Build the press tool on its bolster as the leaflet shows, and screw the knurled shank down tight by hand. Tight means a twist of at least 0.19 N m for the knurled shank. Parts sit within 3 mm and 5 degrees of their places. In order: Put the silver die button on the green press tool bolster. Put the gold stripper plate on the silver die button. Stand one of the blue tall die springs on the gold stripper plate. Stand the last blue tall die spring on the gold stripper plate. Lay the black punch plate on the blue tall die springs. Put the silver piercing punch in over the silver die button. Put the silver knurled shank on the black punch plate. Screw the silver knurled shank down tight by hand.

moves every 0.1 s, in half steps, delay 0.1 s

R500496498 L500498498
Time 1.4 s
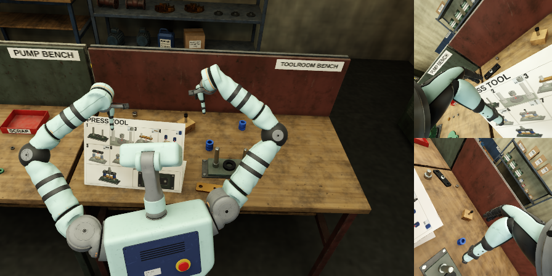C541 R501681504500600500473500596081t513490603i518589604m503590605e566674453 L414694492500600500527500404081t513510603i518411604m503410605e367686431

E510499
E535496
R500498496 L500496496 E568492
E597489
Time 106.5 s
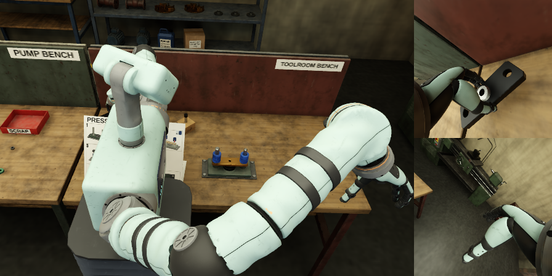C541 R581615342500600500600500500081t513490603i518589604m503590605e503599301 L391750574500600500570500429046t511490605i517432606m503431605e444648536

L505472504500470500500
L507470505500470500500
L508466507501470502500
L514460506501472502500
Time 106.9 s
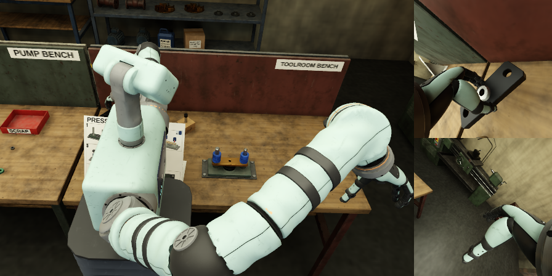C541 R581615342500600500600500500081t513490603i518589604m503590605e503599301 L392746575500600500585500448046t511490605i517432606m503431605e448645536

L522454504500474500500
L530458502500484500500
L538466500
L543470500e522468495
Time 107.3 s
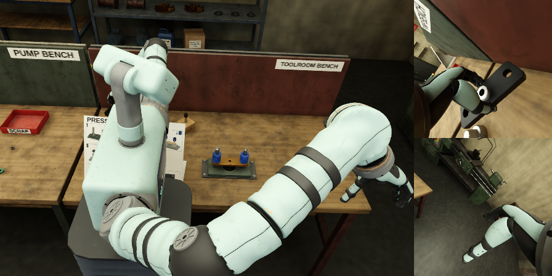C541 R581615342500600500600500499081t513490603i518589604m503590605e503599301 L398739577501600500592500461046t511490605i517432606m503431605e456641536

L544472497499502503500
L547476495e501466490
L551480493500504500500t504463488e492464489
L562480492e488462486
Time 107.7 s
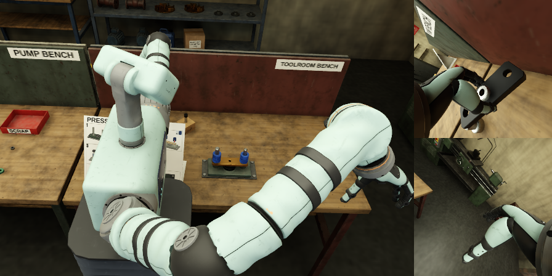C541 R581615342500600500600500500081t513490603i518589604m503590605e503600301 L407735577499600500592500460046t511490605i517432606m503431605e459634534

L571478493502504499500e492464486
L578478497502506499500e495470487
L579480499500506500500e494478489
L579482499499506498500e496484493
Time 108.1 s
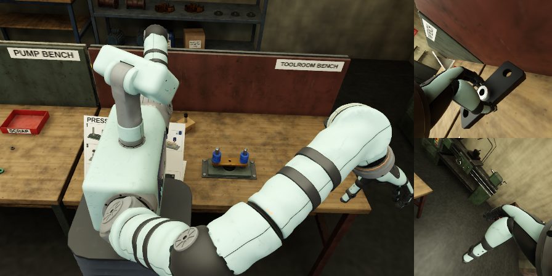C541 R581615341500600500600500500081t513490603i518589604m503590605e503600301 L423732576499600501590501457046t512489605i517431606m503431606e457626531

L579482499499508498500e497488495
L578480497500508500500e497490495
L577480495499506498500e500494496
L576480498499506498500e502498499
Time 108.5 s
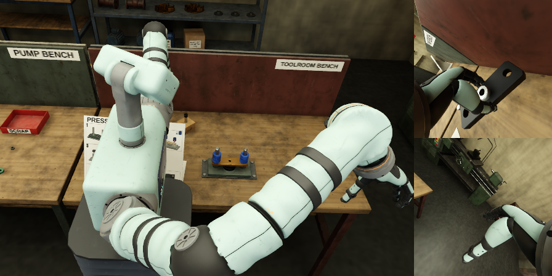C541 R581615342500600500600500500081t513490603i518589604m503590605e503599301 L441730576499600501588501453046t512490605i517432606m503431606e457622529

L579480499500508500500e504502503
L580480496502510499500e504504503
L579480491501510497500
L579480487499512498500
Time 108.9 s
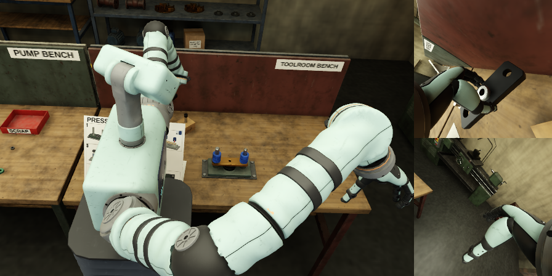C541 R582615342500600500600500500081t513490603i518589604m503590605e503599301 L459728575499600501585501447046t512489605i517431606m503431606e457621529

L577482479500514500500
L573484472499514498500
L572484470499514498500
L571484467500516500500
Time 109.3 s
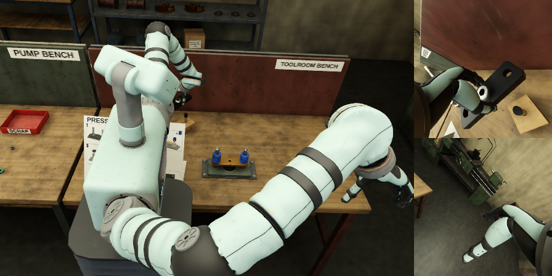C541 R582615342500600500600500500081t513490603i518589604m503590605e503600301 L476726571499600500579501439046t512489605i517431606m503431606e459622529

L570484465502518499500
L567486464501518497500
L565486460499518498500
L564486459500518500500
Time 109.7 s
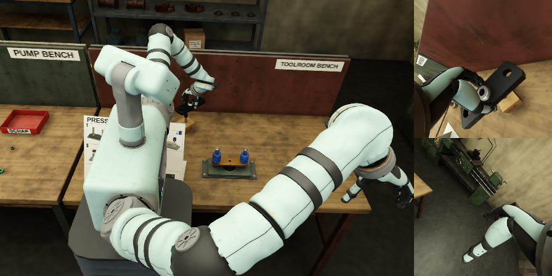C541 R582615341500600500600500500081t513490603i518589604m503590605e503599301 L492725563500600501570501429046t512489605i517431606m503431606e461624531

L566486458500518500500
L565488456499520498500
L565490452499522498500
L562490451500522500500
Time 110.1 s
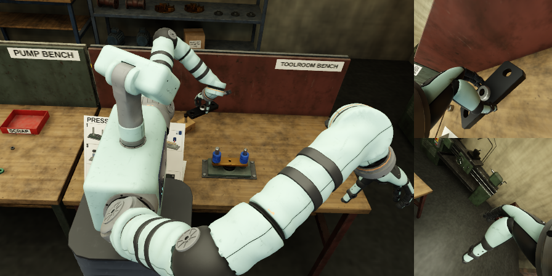C541 R582615341500600500600500500081t513490603i518589604m503590605e503599301 L506724553500600501558501419046t512489605i517431606m503431606e465629533

L561488449500524500500
L557488446499524498500
L554488444499524498500
L550488441500526500500e531530504
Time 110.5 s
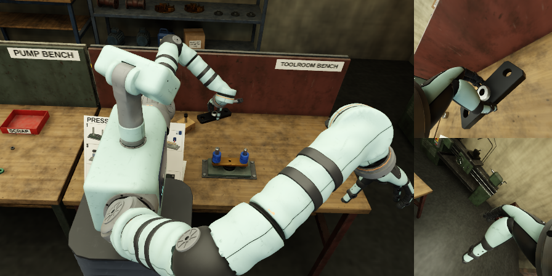C541 R582615341500600500600500500081t513490603i518589604m503590605e502599301 L520723542499600500543501410046t512489605i517431606m503431606e470636535

L549488439500526500500e535528502
L547488436499524498500e538526500
L542490430499524498500
L533492426500524500500
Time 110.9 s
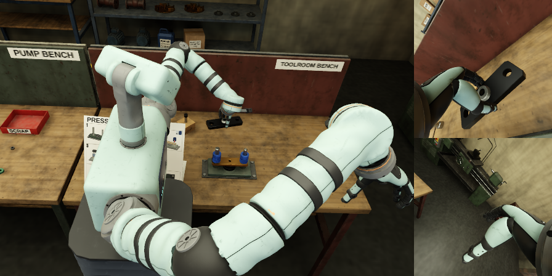C541 R582615341500600500600500500081t513490603i518589604m503590605e502600301 L531723528500600501524501403046t512489605i517431606m503431606e478643535

L523496424500522500500
L517500425499520498500
L514506424500518500500e551522489
L510508429500514500500e559508482
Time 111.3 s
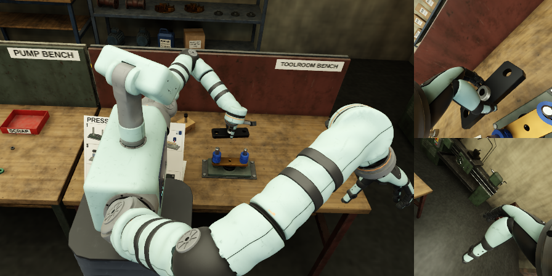C541 R582615341500600500600500499081t513490603i518589604m503590605e502599301 L536724512500600501508501400046t512489605i517431606m503431606e487650534

L507504437500510500500e554496482
L502500449500508500500e542496484
L501498463500506500500e528498489
L499494478e519496492
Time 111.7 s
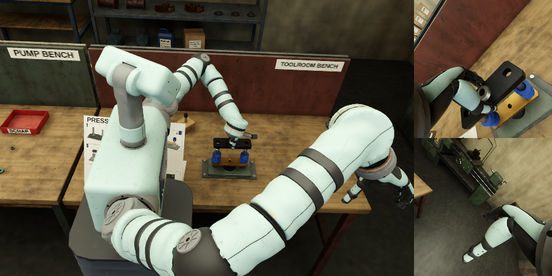C541 R582615341500600500600500500081t513490603i518589604m503590605e502600301 L537727499500600501500501400046t512490605i517431606m503431606e498651529

hold
hold
hold
hold
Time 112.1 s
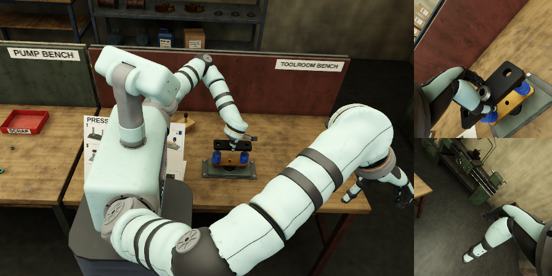C541 R582615341500600500600500500081t513490603i518589604m503590605e502599301 L537728498500600501499501400046t512489605i517431606m503431606e501651528

hold
hold
L495490496
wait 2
L496492497
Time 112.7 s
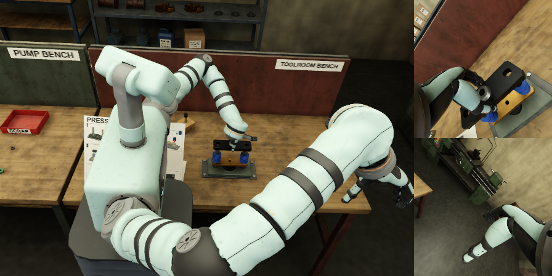C541 R582615341500600500600500500081t513490603i518589604m503590605e502599301 L537728498500600501499501400046t512489605i517431606m503431606e501651528

hold
hold
hold
L496492497499502498500
L496496497
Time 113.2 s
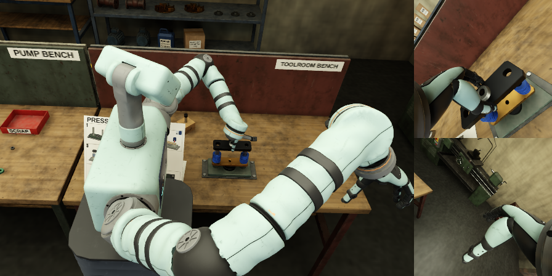C541 R582615341500600500600500500081t513490603i518589604m503590605e502599301 L537728498500600501499501400046t512489605i517431606m503431606e501651528

L497498499
L497498499499500498500e502494499
L497500499e504492498
L497502499e505496497
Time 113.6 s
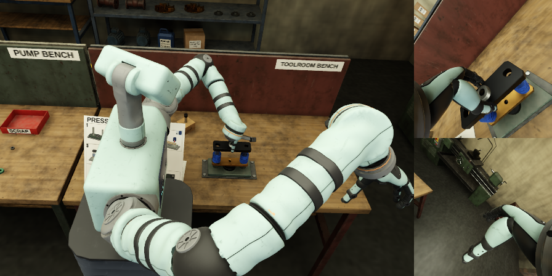C541 R582615341500600500600500500081t513490603i518589604m503590605e502599301 L537730498501600500499500400046t512489605i517431606m503431606e501651528

L496502497
L498500496502500499500
L496502497
L496502497
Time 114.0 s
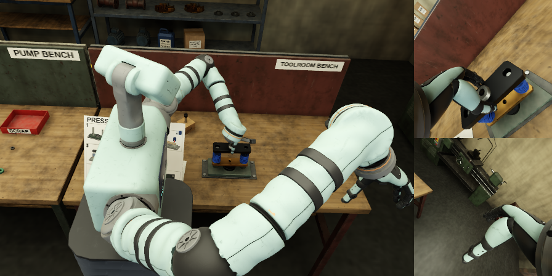C541 R582615341500600500600500500081t513490603i518589604m503590605e502599301 L537732498501600500499500400046t512489605i517431606m503431606e502652528

L498502496
L498500496
L498498496e507496496
L496496497
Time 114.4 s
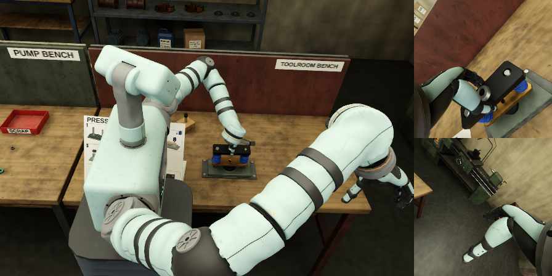C541 R582615341500600500600500500081t513490603i518589604m503590605e502599301 L537735498501600501499501400046t512489605i517431606m503431606e502653527

hold
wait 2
L498492496
L498496496
L498496496
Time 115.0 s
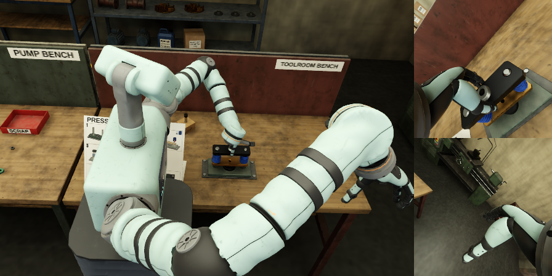C541 R582615341500600500600500500081t513490603i518589604m503590605e502599301 L537735498501600500499500400046t512489605i517431606m503431606e503653527

L498498496
L498498496t502463488i501524494
L496498497
L496498497e505496497
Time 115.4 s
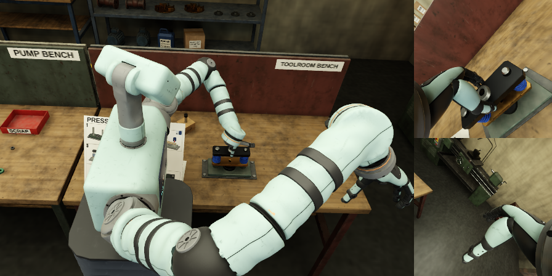C541 R582615341500600500600500500081t513490603i518589604m503590605e502599301 L537737498501600500499500400046t512489605i517431606m503431606e504654527

L498498496e507496496
L498496496e504498498
L498494496
L498494496
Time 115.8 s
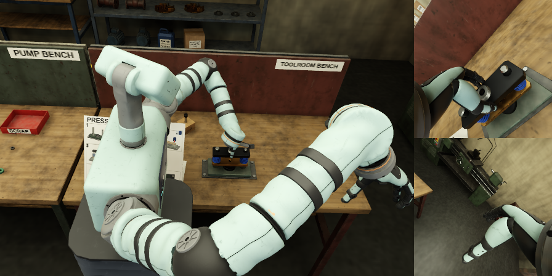C541 R582615341500600500600500500081t513490603i518589604m503590605e502599301 L537738498501600501499501400046t512489605i519431606m503431606e504654526

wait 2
L498498496t501471493i499518497m500511497
Lt500490499i500506499m500504499
Lt500501500i500499500m500499500
Lt500502500
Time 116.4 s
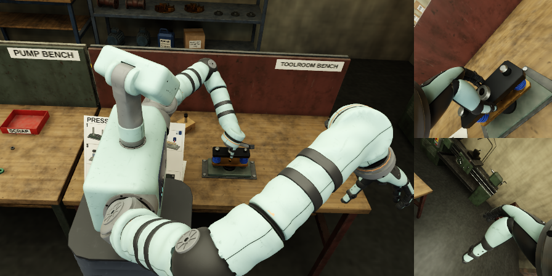C541 R582615341500600500600500500081t513490603i518589604m503590605e502599301 L537739498501600501499501400047t512490605i518430605m503430605e505655526

Lt500502500i500499500m500499500
Lt500502500i500499500m500499500
Lt500506499i500495500m500495500
Lt500510499i500489500m500489500
Lt500507500i500491500m500492500
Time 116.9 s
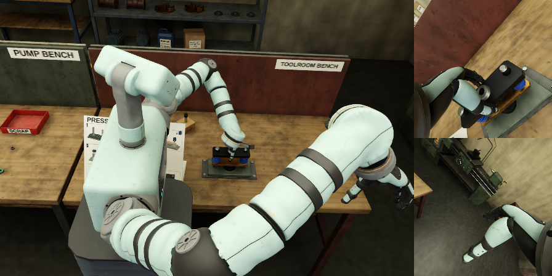C541 R582615341500600500600500500081t513490603i518589604m503590605e502599301 L537739498501600501498501400054t512493605i518427605m503427605e505655526

Lt500503500i499498500m500497500
Li499503500m500503500
Li500504500
Li500502500
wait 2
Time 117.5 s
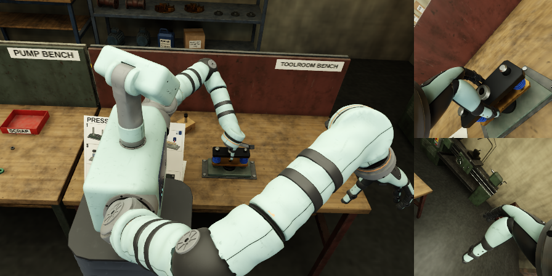C541 R582615341500600500600500500081t513490603i518589604m503590605e502599301 L537739498501600501498501400065t512500604i518422606m503422606e505655526

hold
hold
L499498503
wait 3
L497486499
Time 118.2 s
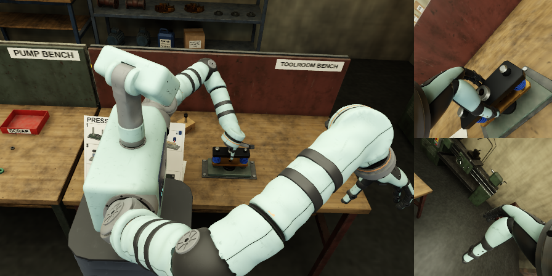C541 R582615341500600500600500500081t513490603i518589604m503590605e502599301 L537739498501600500498501400065t512500604i518422606m503422606e504655526

L499474498
L500462500499498503500
L498456505499494503500
L492462527501488502500
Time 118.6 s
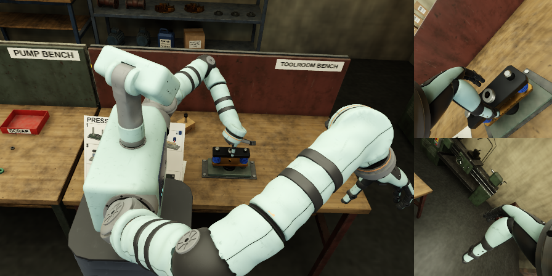C541 R582615341500600500600500500081t513490603i518589604m503590605e502599301 L537733498500600500500500400065t512500604i518422606m503422606e503651527

L485470549501484502500
L480480561500482500500
L478488564500484500500
L474492566502484499500
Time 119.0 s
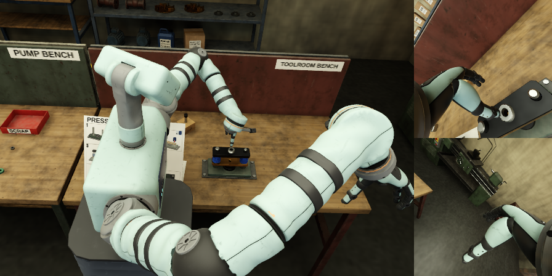C541 R582615341500600500600500500081t513490603i518589604m503590605e502599301 L534728509500600500512500401065t512500604i518422606m503422606e495646530

L472494565502484499500
L466496559500484500500
L462498557500486500500
L459500554502486499500
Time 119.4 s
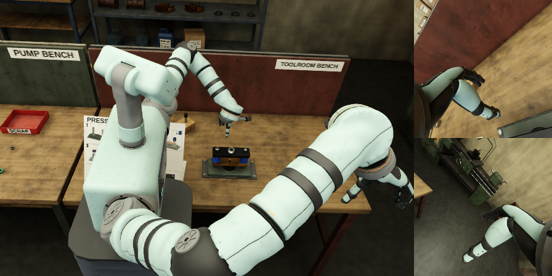C541 R582615341500600500600500500081t513490603i518589604m503590605e502599301 L528727524500600500524500403065t512500604i518422606m503422606e485642533

L452500551502486499500
L450500547500488500500
L451500544501488502500
L448502542501488502500
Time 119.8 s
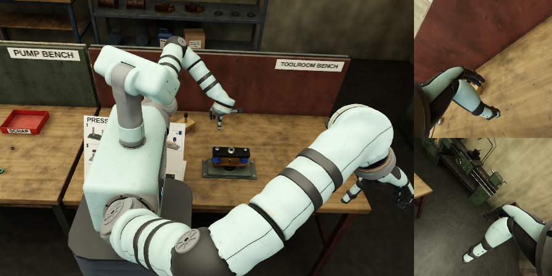C541 R582615341500600500600500500081t513490603i518589604m503590605e503599301 L519728536500600500533500406065t512500604i518422606m503422606e475637535

L447502540500490500500
L447504540500490500500
L446506543502490499500
L446506543502488499500
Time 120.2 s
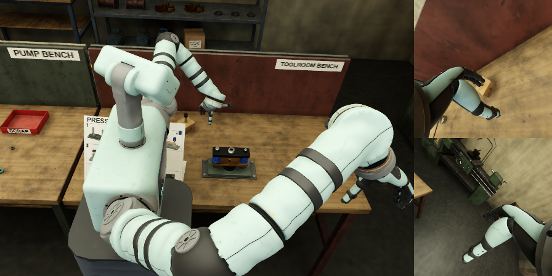C541 R582615341500600500600500500081t513490603i518589604m503590605e503599301 L507730546500600500541500409065t512500604i518422606m503422606e467634534

L445506541500488500500
L448506542500490500500
L449508544500490500500
L450512543500490500500
